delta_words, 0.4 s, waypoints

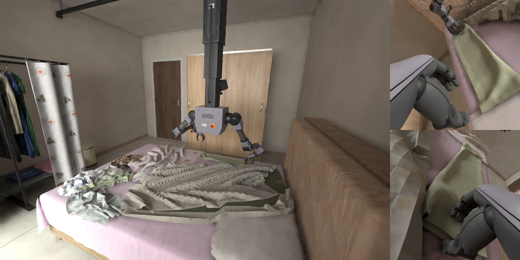R 661 884 1803, -5 100 2, -90 -5 44, 44, tips 16 18 124, 23 77 125, 5 76 125, -13 77 122, -34 78 109. L 80 689 2093, 8 99 13, -95 4 30, 50, tips 15 -14 125, 23 -79 126, 5 -79 125, -14 -79 122, -35 -79 110. Base. Camera 1380, 0 25 97, 100 -1 0

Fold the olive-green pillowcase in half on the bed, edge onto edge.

R left 6 down 2 away 1 close 30t502525494i499486497m500492498r501494500l501493500 L left 1 tipaway 0 open 1t500501500i500500500m500500500r500500500l501501500 B500500500
